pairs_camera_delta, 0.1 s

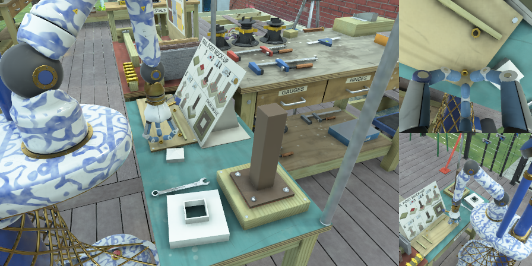R -137 20 952, 1 82 57, 28 55 -79, 20, tips 0 -18 133, 15 9 132, -15 9 132. Base. Camera 1349, -2 -82 -57

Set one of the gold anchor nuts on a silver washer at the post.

position x=+0 y=+12 z=+9 rotation rx=-0.5 ry=-0.5 rz=-0.6 grip=-1 thumb thumb_x=+0 thumb_y=+0 thumb_z=-1 index index_x=+0 index_y=+0 index_z=+0 middle middle_x=+0 middle_y=+0 middle_z=+0
